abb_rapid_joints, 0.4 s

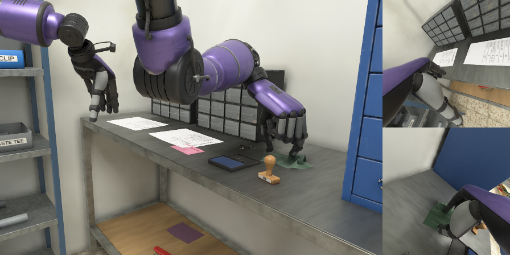R joints 23 2 22 78 -43 -102 97, 646 -703 923, 7 -3 -100, -57 -82 -2, 33, tips 26 40 218, 27 123 219, 10 76 130, -17 70 116, -37 68 104. L joints 63 13 -92 87 25 -75 85, 765 -25 1007, 0 0 -100, -100 0 0, 168, tips 26 19 216, 37 -182 218, 7 -183 219, -22 -184 213, -49 -181 180. Torso joints 795. Camera -349 -502 1207, 97 11 -22, 11 -99 1
T_ROB_R: MoveAbsJ [22.8,2.2,21.8,78.1,-42.9,-101.8,97.5], vmax, fine, tool0;
T_ROB_R: g_MoveTo 33.3;
T_ROB_R: Set_thumb [25.9,40.3,217.6];
T_ROB_R: Set_index [27.2,123.4,219.5];
T_ROB_R: Set_middle [10.1,76.3,130.0];
T_ROB_R: Set_ring [-17.2,70.2,115.9];
T_ROB_R: Set_little [-37.3,68.4,104.0];
T_ROB_L: MoveAbsJ [62.6,13.4,-92.1,87.3,25.2,-74.5,85.2], vmax, fine, tool0;
T_ROB_L: g_MoveTo 168.0;
T_ROB_L: Set_thumb [26.4,18.6,216.2];
T_ROB_L: Set_index [36.8,-182.5,218.3];
T_ROB_L: Set_middle [7.0,-183.1,219.2];
T_ROB_L: Set_ring [-21.9,-183.9,212.8];
T_ROB_L: Set_little [-49.0,-180.8,180.0];
Set_torso [795.5];

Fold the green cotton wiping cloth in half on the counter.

T_ROB_R: MoveAbsJ [24.4,3.5,22.3,75.4,-42.3,-103.4,95.0], vmax, fine, tool0;
T_ROB_R: g_MoveTo 40.4;
T_ROB_R: Set_thumb [25.9,35.5,217.6];
T_ROB_R: Set_index [27.3,128.3,219.5];
T_ROB_R: Set_middle [9.8,76.1,129.9];
T_ROB_R: Set_ring [-17.6,70.7,115.3];
T_ROB_R: Set_little [-36.8,68.5,103.5];
